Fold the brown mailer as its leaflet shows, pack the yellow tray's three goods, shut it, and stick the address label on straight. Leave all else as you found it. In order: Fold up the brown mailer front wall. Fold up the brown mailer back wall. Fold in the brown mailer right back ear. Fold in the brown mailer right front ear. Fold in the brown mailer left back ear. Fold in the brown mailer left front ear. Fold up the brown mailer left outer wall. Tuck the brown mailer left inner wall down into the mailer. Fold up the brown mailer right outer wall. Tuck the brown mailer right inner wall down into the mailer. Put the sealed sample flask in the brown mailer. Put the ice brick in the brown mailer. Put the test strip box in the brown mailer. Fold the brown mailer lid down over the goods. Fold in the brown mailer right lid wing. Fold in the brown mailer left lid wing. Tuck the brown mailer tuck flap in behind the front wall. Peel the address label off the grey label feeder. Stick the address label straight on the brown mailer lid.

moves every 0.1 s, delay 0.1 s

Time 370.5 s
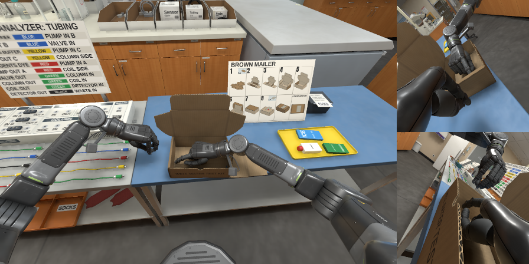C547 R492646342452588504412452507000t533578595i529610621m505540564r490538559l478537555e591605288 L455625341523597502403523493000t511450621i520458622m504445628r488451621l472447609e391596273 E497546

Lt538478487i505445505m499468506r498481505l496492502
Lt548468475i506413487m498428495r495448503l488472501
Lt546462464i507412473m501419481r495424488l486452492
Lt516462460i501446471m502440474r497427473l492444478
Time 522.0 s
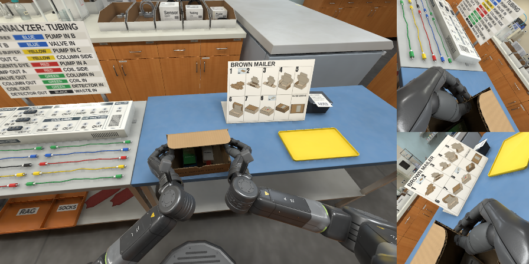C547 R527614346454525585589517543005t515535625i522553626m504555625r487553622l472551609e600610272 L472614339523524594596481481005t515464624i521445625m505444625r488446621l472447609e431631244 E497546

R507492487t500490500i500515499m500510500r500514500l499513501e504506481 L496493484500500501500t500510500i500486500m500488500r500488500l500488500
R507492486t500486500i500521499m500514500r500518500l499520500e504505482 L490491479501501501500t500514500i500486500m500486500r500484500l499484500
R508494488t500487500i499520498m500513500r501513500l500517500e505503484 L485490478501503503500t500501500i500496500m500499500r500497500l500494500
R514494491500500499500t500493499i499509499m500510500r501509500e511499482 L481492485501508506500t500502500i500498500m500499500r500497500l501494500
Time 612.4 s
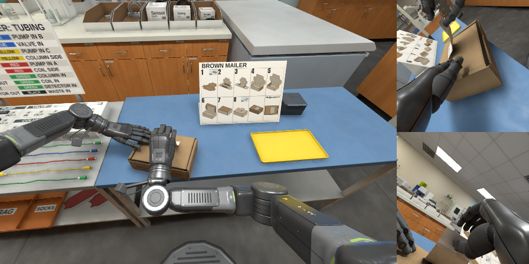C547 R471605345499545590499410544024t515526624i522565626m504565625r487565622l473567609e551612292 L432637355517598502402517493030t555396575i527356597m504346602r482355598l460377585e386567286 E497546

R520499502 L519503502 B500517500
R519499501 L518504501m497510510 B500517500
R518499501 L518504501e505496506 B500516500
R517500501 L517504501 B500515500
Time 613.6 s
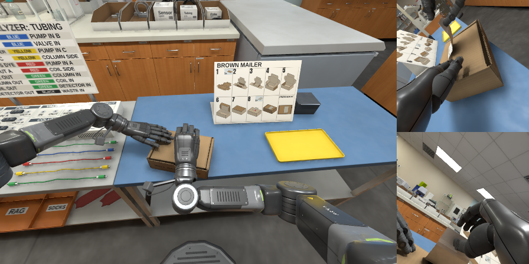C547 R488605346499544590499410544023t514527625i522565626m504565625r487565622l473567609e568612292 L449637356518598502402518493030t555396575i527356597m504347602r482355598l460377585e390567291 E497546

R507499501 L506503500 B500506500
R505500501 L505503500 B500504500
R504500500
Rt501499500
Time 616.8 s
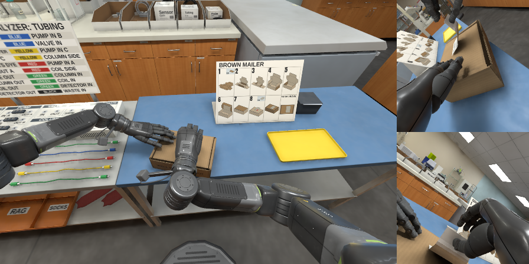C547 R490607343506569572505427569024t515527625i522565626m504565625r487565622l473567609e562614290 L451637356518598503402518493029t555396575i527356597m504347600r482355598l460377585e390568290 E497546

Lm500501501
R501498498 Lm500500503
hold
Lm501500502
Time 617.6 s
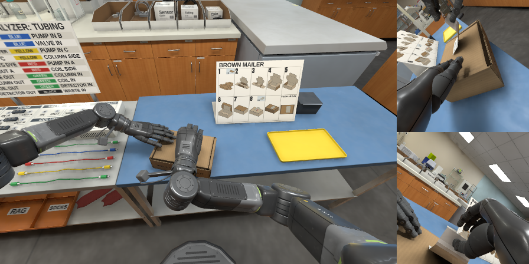C547 R490606343506569572505427569024t515526625i522565626m504565625r487565622l473567609e562614290 L451637356518598503402518493030t555396575i527356597m504346602r482355598l460377585e390568290 E497546

hold
Lm501500500
hold
Rt500501500
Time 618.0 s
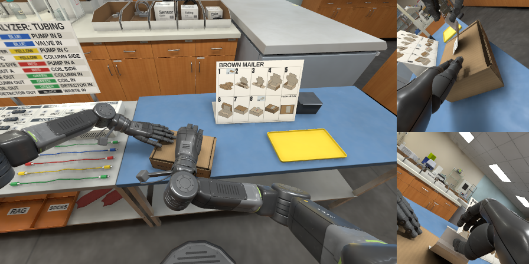C547 R490606343506569572505427569024t515526624i522565626m504565625r487565622l473567609e562614290 L451637356518598503402518493030t555396575i527356597m505346601r482355598l460377585e390568290 E497546

Lm500501500
hold
R501497499t500500501 Lm500500499
R501495500 Lm500501501
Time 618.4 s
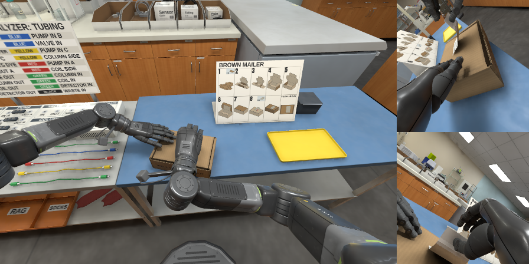C547 R490606343506569572505427569023t515527624i522565626m504565625r487565622l473567609e562614290 L451637356518598502402518493030t555396575i527356597m505346601r482355598l460377585e390568290 E497546

R501493502
R501492504
R501494506500501500500 Lm500501502
R501496508
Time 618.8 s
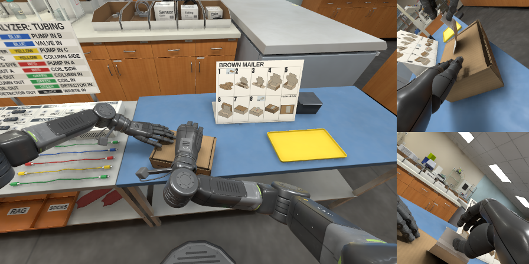C547 R490604344506569572505427568023t515527625i522565626m504565625r487565622l473567609e562613291 L451637356518598503402518493030t555396575i527356597m505346601r482355598l460377585e390568290 E497546

R501498508500501500500e499495506
R501498508500501500500 Lm499501501
R501499508
R501499508500501500500t499500500
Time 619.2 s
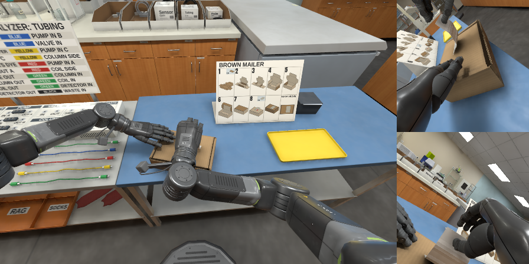C547 R490604348507569572506428569023t515527625i522565626m504565625r487565622l473567609e561611293 L451637356518598503402518493030t555396575i527356597m504346602r482355598l460377585e390568290 E497546

R501500508
R501501508500501500500
R501501507500501500500 Lm500501501
R501500505
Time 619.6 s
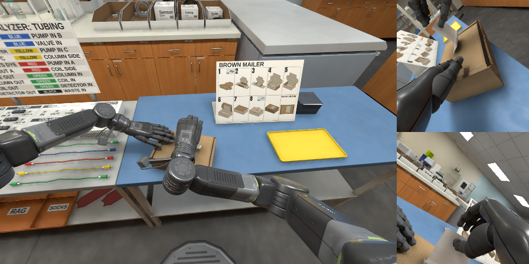C547 R490604351508569572507428569023t514527625i522565626m504565625r487565622l473567609e561611294 L451637356518598503402518493030t555396575i527356597m504346601r482355598l460377585e390568290 E497546

Lm500502502
R501499500t501499500
hold
hold
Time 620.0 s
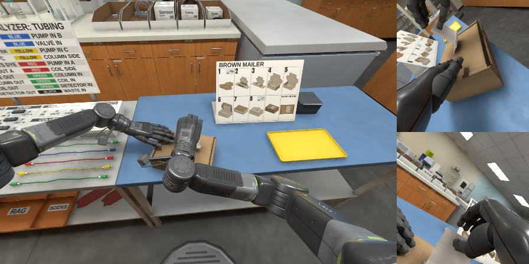C547 R490604352508569572507428569024t515526625i522565626m504565625r487565622l473567609e560610294 L451637356518598503402518493030t555396575i527356597m504347602r482355598l460377585e390568290 E497546

Rt500500499
hold
hold
hold
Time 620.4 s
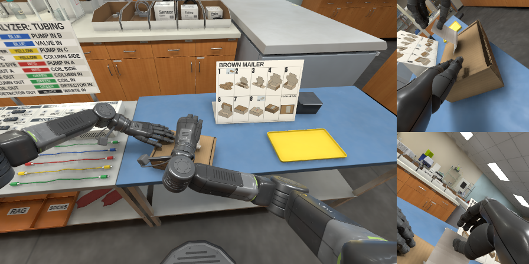C547 R490604352508569572507428569024t515526624i522565626m504565625r487565622l473567609e561610294 L451637356518598503402518493030t555396575i527356597m504347602r482355598l460377585e390568290 E497546

hold
hold
R501498499
R501497498501500500500t500501501
R501495498502500500500
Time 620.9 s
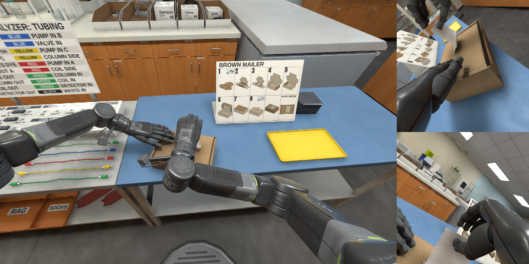C547 R490604352508569572507428569024t515526624i522565626m504565625r487565622l473567609e560610294 L451637356518598503402518493030t555396575i527356597m504347602r482355598l460377585e390568290 E497546

R501494498503500500500
R501493498503500500500
R501493498503500500500
R501493498503500500500
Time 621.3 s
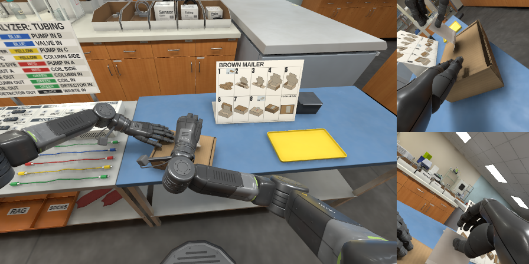C547 R490602352508567574507425566023t515527625i522565626m504565625r487565622l473567609e561610294 L451637356518598503402518493030t555396575i527356597m504347602r482355598l460377585e390568290 E497546

R501493499
R501493499502500500500 Lm499502502
R501493499503500500500t500499500
R501494499504500500500
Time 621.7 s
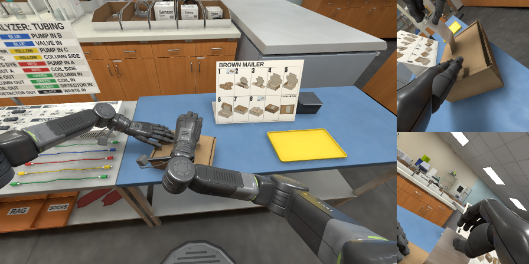C547 R490600352509564576507423564023t515527625i522565626m504565625r487565622l473567609e560610295 L451637356518598503402518493030t555396575i527356597m504347602r482355598l460377585e390568290 E497546

R501494499504500500500 Lm500502503
R501494499503500499500
R501493499503500499500
R501493500503500500500
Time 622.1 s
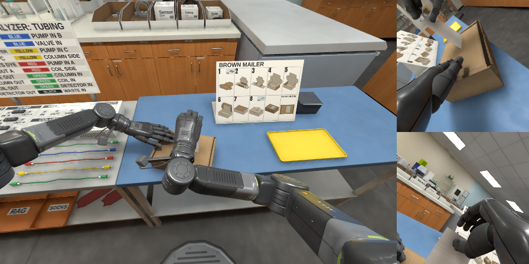C547 R490597352509560579506420560024t515526625i522565626m504565625r487565622l473567609e561609295 L451637356518598503402518493030t555396575i527356597m504347602r482355598l460377585e390568290 E497546

R501493500503500500500t500500499 Lm500501502
R501495499503500500500 Lm500501501
R501496499 Lm500500501
hold
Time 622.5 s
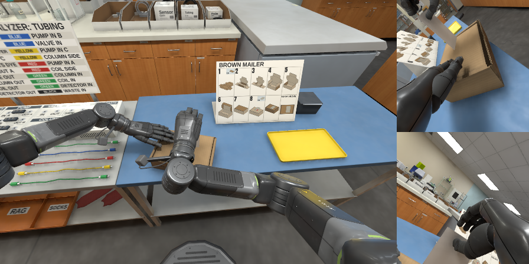C547 R490595352509557582506418557024t515527624i522565626m504565625r487565622l473567609e561609296 L451637356518598503402519493030t555396575i527356597m504346602r482355598l460377585e390568290 E497546

hold
Lm500502502
Lm500501501
Rt500500501 Lm500501501
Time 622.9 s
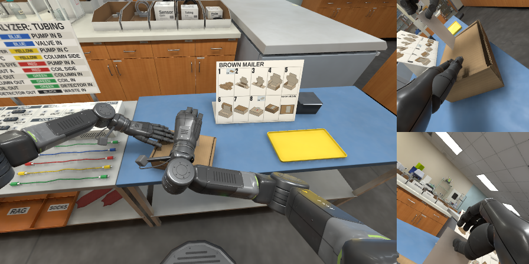C547 R490595352509557582506418556024t515526624i522565626m504565625r487565622l473567609e561609296 L451636356519598503402519493029t555396575i527356597m504347603r482355598l460377585e390568290 E497546

R501499500 Lm500500499
R502499503t500501501
R503499506
R504499509t500501500 Lm499500498
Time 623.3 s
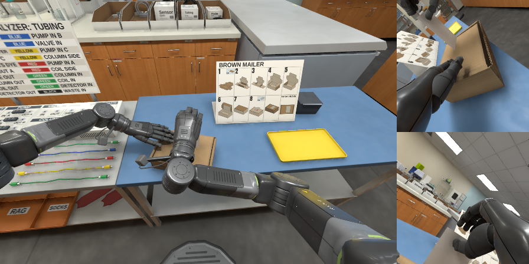C547 R490595353509557582506418557024t515527625i522565626m504565625r487565622l473567609e561608296 L451636356519598503402519493029t555396575i527356597m504348604r482355598l460377585e390568290 E497546

R503500511 Lm499499498
R503500511e503495505
R503500511 Lm500499497
R503499511 Lm500499496
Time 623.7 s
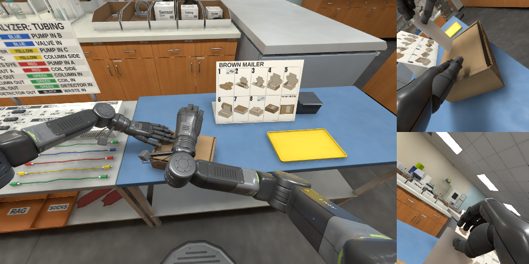C547 R491595357509557582506418557023t515527625i522565626m504565625r487565622l473567609e562607297 L451636356519598503402519493029t555396575i527356597m504347603r482355598l460377585e390568290 E497546

R503500512 Lm500498495
R504500511t500499500 Lm500498495
R505500511t500499499 Lm500499498
R505500510 Lm500500502
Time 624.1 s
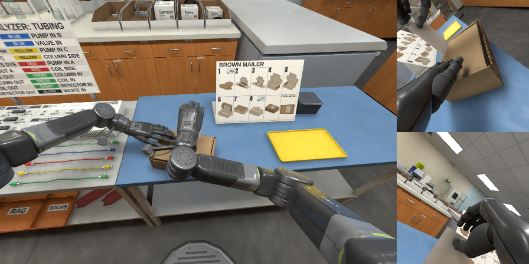C547 R492596362509557582506418557023t515527625i522565626m504565625r487565622l473567609e563606298 L451637356518598502402518493030t555396575i527356597m504345598r482355598l460377585e390568290 E497546

R504501510
R503504509t500499500 Lm500502504
R503505507 Lm500502502
R502505505
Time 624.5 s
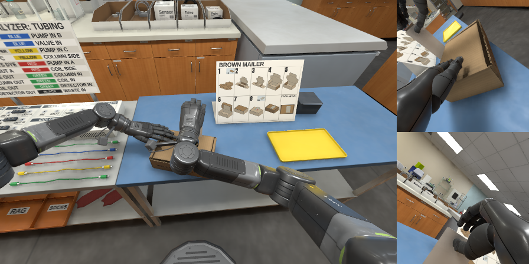C547 R493597366509557582506418557024t515526624i522565626m504565625r487565622l473567609e564605298 L451637356518598502402518493030t555396575i527356597m504345601r482355598l460377585e390567290 E497546

R501503502
R500502498 Lm500501501
R500502495t500501501 Lm500501502
R500502492
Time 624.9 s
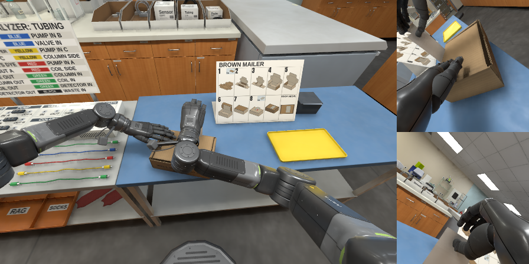C547 R493599367509557582506418557024t515526624i522565626m504565625r487565622l473567609e564606298 L451637356518598503402518493030t555396575i527356597m504346601r482355598l460377585e390567290 E497546

R500502491t500501500
R499502490
R499502490 Lm500501501
R498502490
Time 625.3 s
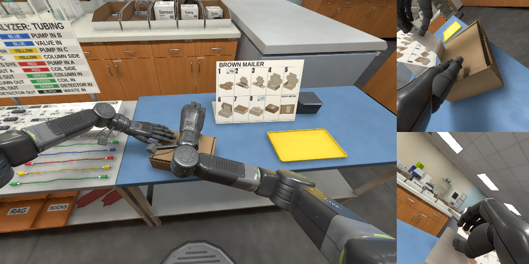C547 R493600364509557582506418556023t515527624i522565626m504565625r487565622l473567609e564607297 L451637356518598503402518493030t555396575i527356597m504346602r482355598l460377585e390567290 E497546

R499502490e498501499
R499502490e499500499 Lm501501501
R500502490
R499503491
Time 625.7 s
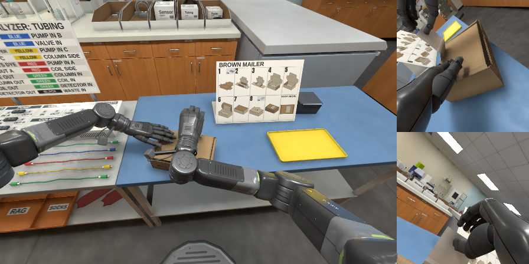C547 R492601360509557582506418556023t515527624i522565626m504565625r487565622l473567609e564608296 L451637356518598503402518493030t555396575i527356597m504346601r482355598l460377585e390568290 E497546

R499504491 Lm500502502
R499504490t500499500
R499504490
R499504491
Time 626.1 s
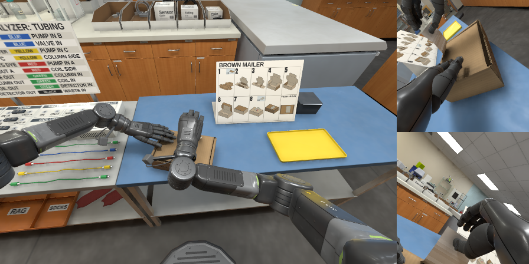C547 R491603357509557582506418557024t515527624i522565626m504565625r487565622l473567609e563610294 L451637356518598503402518493030t555396575i527356597m505347602r482355598l460377585e390568290 E497546

R498504492
R499505492
R499504492
R500503493
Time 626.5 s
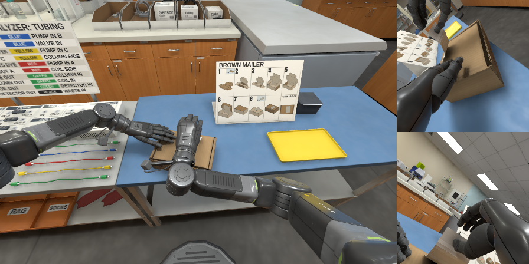C547 R490605354509557582506418557024t515526624i522565626m504565625r487565622l473567609e563611293 L451637356518598503402518493030t555396575i527356597m504347602r482355598l460377585e390568290 E497546

R500501496
Rt500501501
R501500499
Rt500501500
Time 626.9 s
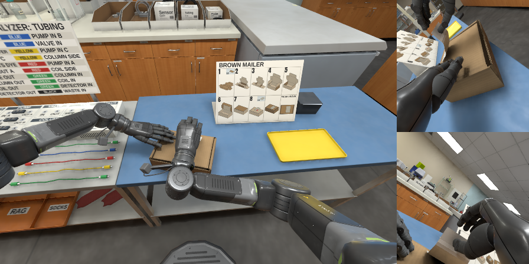C547 R490606353509557582506418556024t515526625i522565626m504565625r487565622l473567609e562612292 L451637356518598503402518493030t555396575i527356597m504347602r482355598l460377585e390568290 E497546

hold
hold
hold
R501498498t500499500
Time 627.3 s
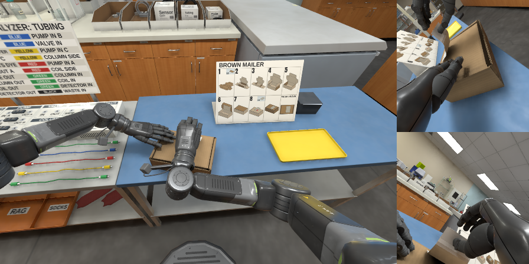C547 R490606353509557582506418557023t515527625i522565626m504565625r487565622l473567609e562612292 L451637356518598503402518493030t555396575i527356597m504347602r482355598l460377585e390568290 E497546

R501498497
R500499496
R500499496
R500499496 Lm500502502
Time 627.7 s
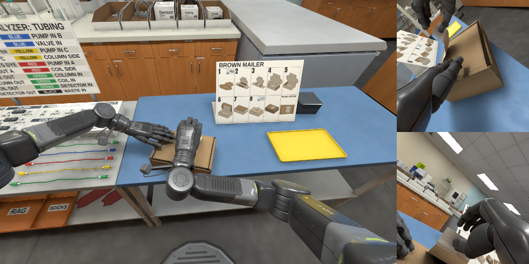C547 R490606352509557582506418557024t515527625i522565626m504565625r487565622l473567609e562612292 L451637356518598503402518493030t555396575i527356597m504347602r482355598l460377585e390568290 E497546

R500499496500499500500
R500499496
R501499497 Lm500502503
R501499497
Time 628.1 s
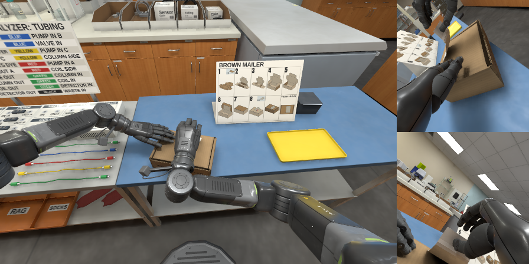C547 R490606351508557582505418557024t515526625i522565626m504565625r487565622l473567609e562612292 L451637356518598503402518493030t555396575i527356597m504347602r482355598l460377585e390568290 E497546

hold
hold
Lm500501501
hold
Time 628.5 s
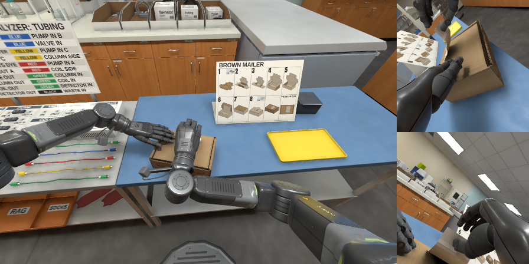C547 R490606350508557582505418557024t515526625i522565626m504565625r487565622l473567609e562612292 L451637356518598503402518493030t555396575i527356597m504347602r482355598l460377585e390568290 E497546

hold
R501500499501500500500
R501502498
R501504496501500500500 Lm500502502
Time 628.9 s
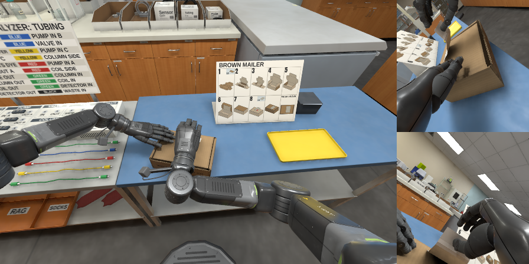C547 R490606350508556582505417556024t515526625i522565626m504565625r487565622l473567609e562612291 L451637356518598503402518493030t555396575i527356597m504346602r482355598l460377585e390568290 E497546

R501505496501500500500
R501506496
R500506496502500500500
R500506496
